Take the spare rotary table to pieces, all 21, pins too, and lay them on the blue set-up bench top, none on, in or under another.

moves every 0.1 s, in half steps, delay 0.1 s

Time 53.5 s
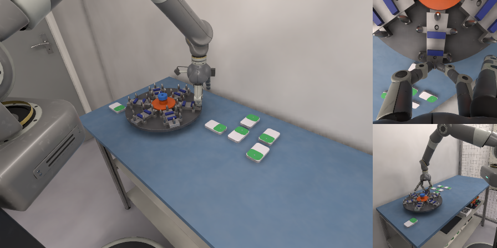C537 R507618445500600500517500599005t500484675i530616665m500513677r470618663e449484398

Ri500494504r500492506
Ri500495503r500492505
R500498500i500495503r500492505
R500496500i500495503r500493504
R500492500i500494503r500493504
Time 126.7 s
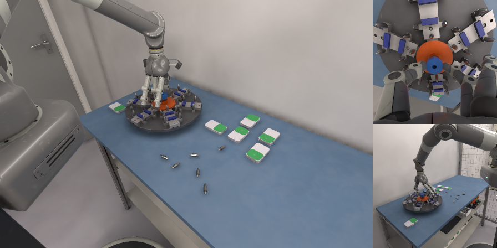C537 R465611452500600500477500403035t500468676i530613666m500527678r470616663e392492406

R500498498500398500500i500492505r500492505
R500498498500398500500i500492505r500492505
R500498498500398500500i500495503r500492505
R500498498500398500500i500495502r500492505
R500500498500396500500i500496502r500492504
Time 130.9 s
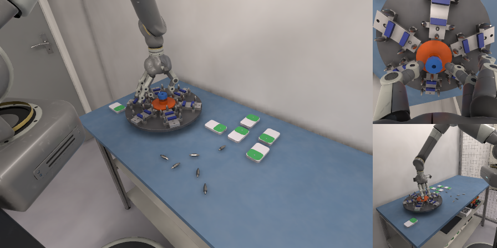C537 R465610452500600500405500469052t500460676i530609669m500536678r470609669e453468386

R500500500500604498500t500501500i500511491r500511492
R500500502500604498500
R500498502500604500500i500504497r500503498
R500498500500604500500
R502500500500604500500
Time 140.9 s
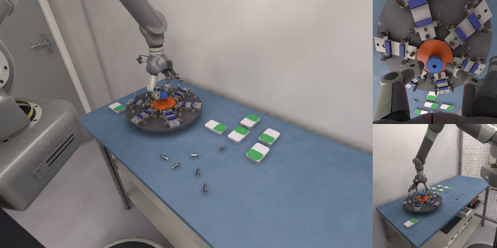C537 R465610452500600500556500583052t500461676i530624657m500537678r470625657e425469397

R502500500500604500500
R500500498500604500500
R500500498500602500500
R500502498500602500500
R500500500500604500500e450530514
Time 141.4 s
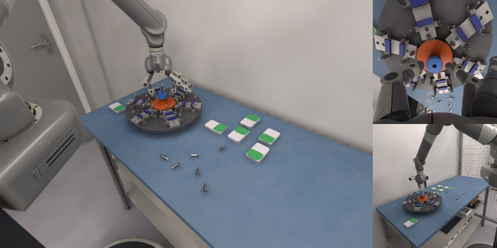C537 R465609452500600500600500496052t500461676i530624657m500537678r470625657e414474401

R498500500500604500500
R498500500500604498500
R500500498500604498500
R500502498500602500500
R500502500500602500500
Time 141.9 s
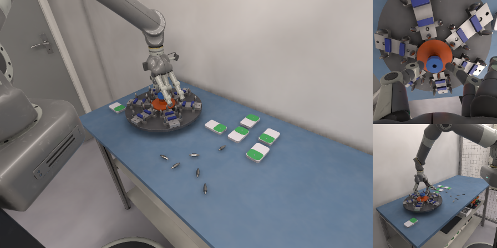C537 R465609452500600500548500412052t500461676i530624657m500537678r470625657e400483404

R500500500500604500500
R498500500500604500500
R498500500500604500500
R500500500500596500500
R500500500500558500500
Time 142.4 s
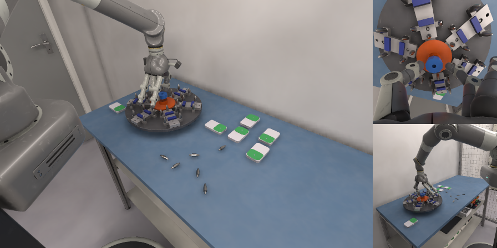C537 R465609452500600500450500413052t500461676i530624657m500537678r470625657e390493406

hold
hold
hold
R500502500t500505500m500495500
R500504500500500500500
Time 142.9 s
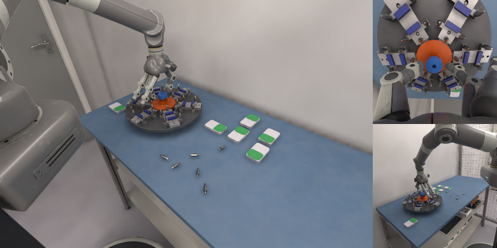C537 R465609452500600500430500429052t500461676i530624657m500537678r470625657e388496407

Rt500505500m500495500
Rt500501500m500495500
Rt500499500m500495500
R500500500500498500500m500495500
R500500500500488500500t500505499i500499501m500494498
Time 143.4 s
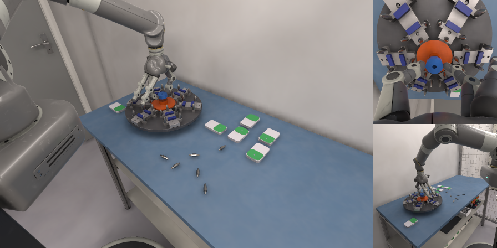C537 R465610452500600500430500429042t500465676i530624657m500530678r470625657e389497407

R500500500500472500500t500513497i500494505m500484495r500496503
R502500498500442500500t500520494i500493506m500474490r500493506e514480498
R502498498500412500500t500521494i500492506m500472489r500493506
R502498500500400500500i500492506m500471489r500492506
R500498500500398500500i500492506r500492506
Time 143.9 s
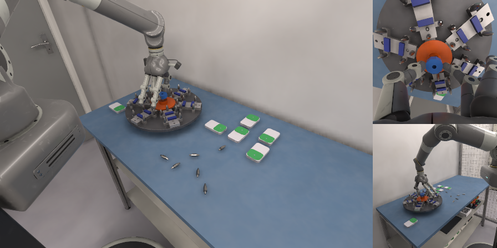C537 R465610452500600500468500405038t500467675i530618663m500528678r470619662e392492406

R500498500500396500500i500492505r500492506
R500498500500396500500i500492505r500492505
R502498500500398500500i500492505
R502498500500398500500i500492505r500497502
R500498500500398500500i500492504r500495503
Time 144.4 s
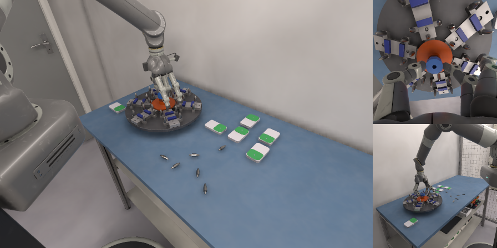C537 R465610452500600500563500423037t500467675i530606671m500528678r470606671e403481403

R500498500500398500500e536476491
R500500500500398500500i500495502r500498501
R500500500500398500500i500496502r500499500
R500498500500398500500
R500498500500398500500r500497501
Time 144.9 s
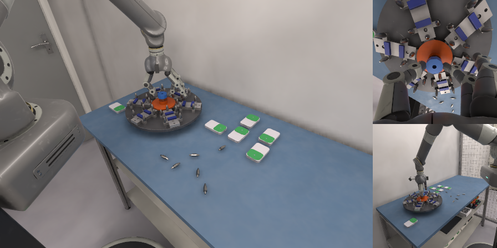C537 R465610452500600500599500512037t500467675i530596676m500528678r470602673e414473400

R500498500500400500500r500496502
R500500500498398500500
R500500500498398500500r500496502
R498500500500398500500
R498498498500398500500
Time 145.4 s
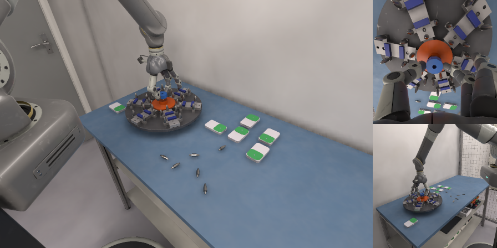C537 R465610452500600500542500591037t500467675i530594677m500528678r470598675e427469396

R500498498500398500500
R500500498500398502500
R500500498498398500500
R500498500500400500500e530498489
R498498498500400500500
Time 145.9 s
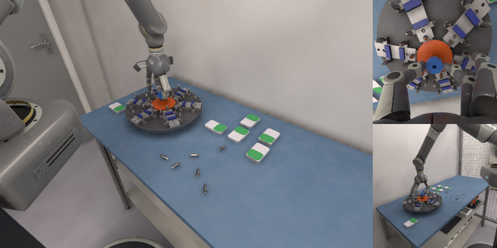C537 R465610452500600500446500584037t500468675i530594677m500528678r470596676e439467392

R498498498500398500500
R500500500500398500500
R500500500500398500500
R500500498500398500500
R500500498500398500500
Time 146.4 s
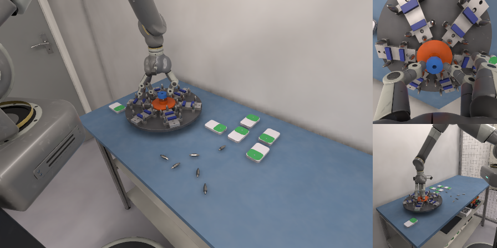C537 R465610452500600500401500489037t500467675i530594677m500528678r470596676e451467387

R500500498500398500500
R500500498500398500500
R500498500500406500500
R500496500500442500500
R500494500
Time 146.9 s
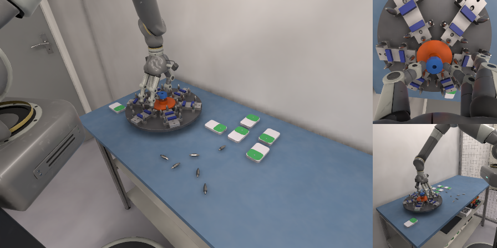C537 R465609452500600500450500414037t500467675i530594677m500528678r470596676e459469383

hold
hold
hold
R500484498t500518495m500473490r500499500
R504470494500502500500t500516495m500475491
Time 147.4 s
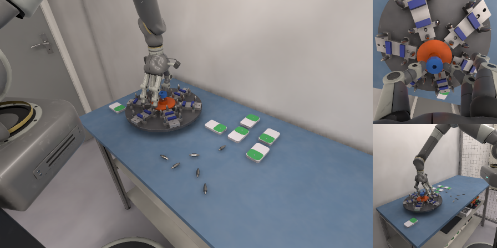C537 R465609452500600500452500412037t500467675i530594677m500528678r470596676e459468383

R521474471500512500500t500515496m500477492r500499500
R540488447500524500500t500514496m500478493
R556496430500530502500m500479493
R561498420498534502500t500513497m500480494
R563498416498536500500e513474460
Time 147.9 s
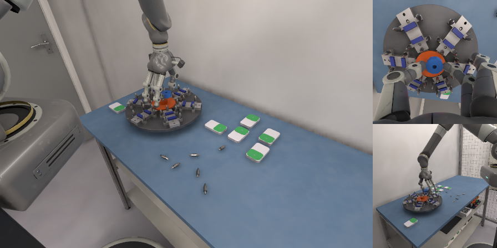C537 R473604441500600501439501421038t500467675i530594677m500529678r470594676e461462375

R563498416500536500500t500512497m500481494e511476460
R563500416500536500500
R563500416498534500500
R563500418498534500500
R563504418500536500500
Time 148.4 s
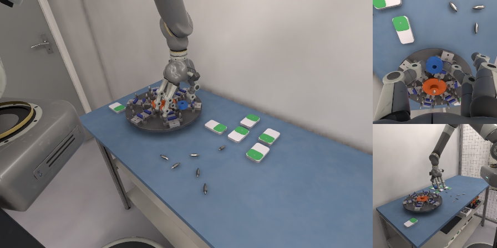C537 R490604417500600500415500447038t500467676i530594677m500529678r470594676e466455363

R559518422500536500500m500482494
R554538430498536500500
R540566447498536500500
R525586467500534498500
R513588482500530498500
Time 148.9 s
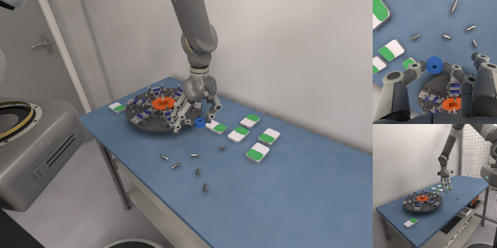C537 R505613397499600500402499480038t500467676i530594677m500529678r470594676e474459357

R506576494500524500500
R500554500500514500500
R498534500500504498500
R498518500
R500510500
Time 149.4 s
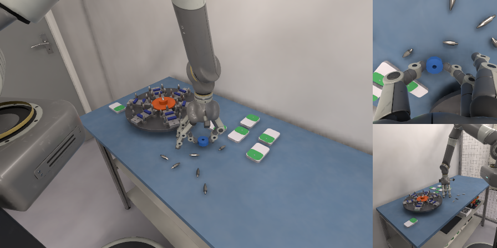C537 R507631395500600500400500498038t500467676i530594677m500529678r470594676e481472364

R500504500
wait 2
Rt500506499m500491498
R500498500t500499500m500499500
Rt500498500m500501500
R500494500t500497500m500502500
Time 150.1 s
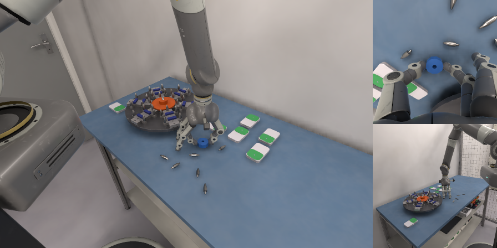C537 R507632395500600500400500498040t500466676i530594677m500530678r470594676e481473365

R500480500t500497500m500503500
R500460500t500493500i500509496m500508500r500509496
R496438502500496500500t500495500i500517491r500517491
R492422510500492502500t500497500i500521487r500517490
R481416527500490502500i500519487r500516489e461446481
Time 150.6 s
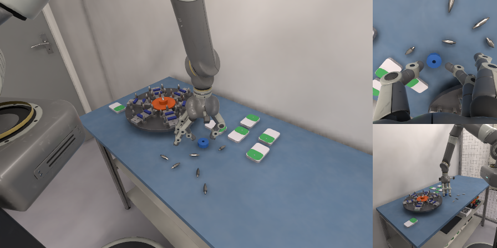C537 R507624395500600500400500496053t500460676i530603673m500537679r470603673e478466362

R468424545500488502500i500513490r500514489e452452496
R450450566500488502500i500508493r500511492
R441478578498488502500i500503497r500507495
R437494584498488502500i500505496
R437500586500488502500
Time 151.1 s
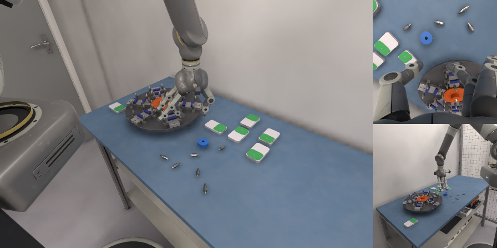C537 R497607409499600500401499485056t500460676i530620661m500539679r470624658e467456363

R437500584500488502500
R437500582500488502500
R437500584500488500500r500500499
R437500584500488500500
R439500578500490502500r500501499
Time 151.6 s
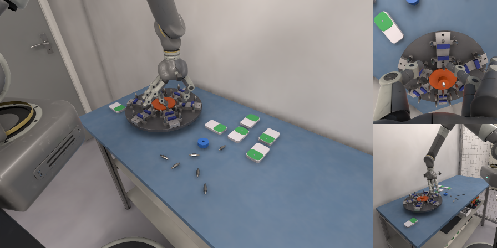C537 R479607433498600499403498474056t500460676i530625657m500539679r470624658e460461375

R446500572500490502500
R458500558502492500500
R469500541502494500500
R483500519
R496498506
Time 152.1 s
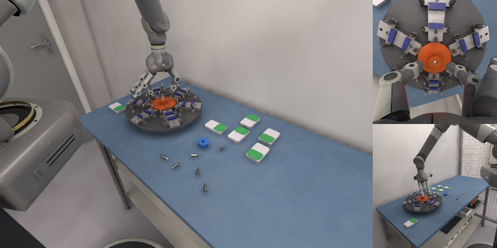C537 R465607451497600499406497466056t500460676i530625657m500539679r470625657e454467385

hold
hold
hold
R500526500t500505500m500494499
R502548500
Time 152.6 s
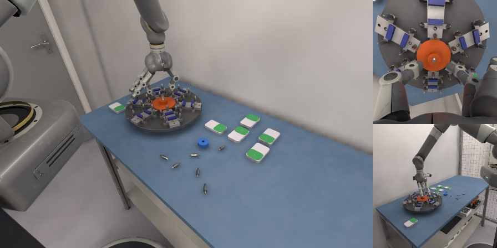C537 R465607452497600499406497466056t500460676i530625657m500539679r470625657e454467385

R502546502t500505500m500494500
R500530502t500505500m500495500
R498518498t500505500m500495500
R498510498t500505500m500495500
Rt500505500m500495500
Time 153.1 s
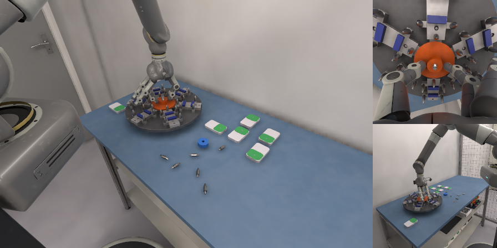C537 R465617452497600499406497466040t500466676i530625657m500530678r470625657e455473389

Rt500505500m500495500
Rt500501500m500499500
Rt500506498i500497502m500491497r500497503
Rt500511496i500494505m500482494r500493506
Rt500515495i500493506m500476491r500493506
Ri500492506m500477492r500492506
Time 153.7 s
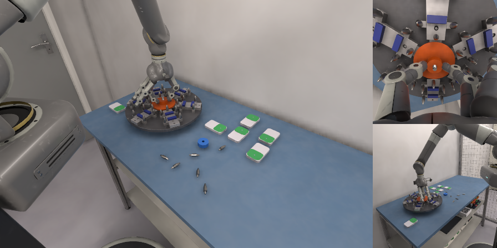C537 R465617452497600499406497466032t500470676i530622659m500526678r470622659e455473389

R500496500t500515495i500492506r500492506
R500490500i500492506m500477492r500492506
R500476500i500492505r500492505
R500462500i500492505r500492505
R500440500i500492505r500492505
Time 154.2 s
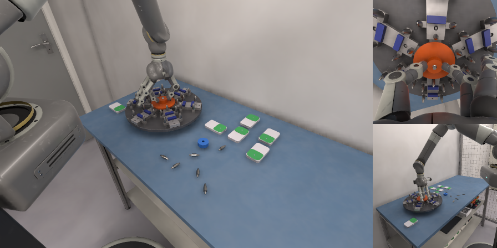C537 R465615452497600499406497466031t500471675i530610668m500526678r470610669e455472388

R504426492i500492505r500492504
R523440461500510500500i500492504
R539466427498518500500
R549484408498520502500r500495502e512460452
R551494404500520502500i500497501
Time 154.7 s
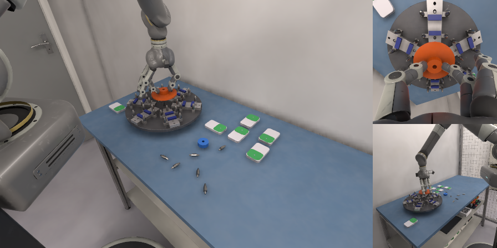C537 R471600441497600499404497474031t500471675i530597675m500525678r470599674e455457375

R551500404500520500500
R551500404498522500500
R551498404498522500500
R551498404498520500500
R549498406500520500500
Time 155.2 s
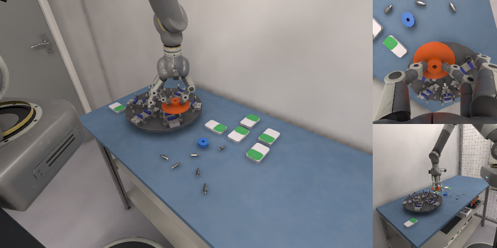C537 R484600417497600500400497492031t500471675i530595676m500525678r470595676e459451364

R549498406500520500500
R549500404498520500500
R551500404498520500500
R551498404500522500500
R549498404500522500500
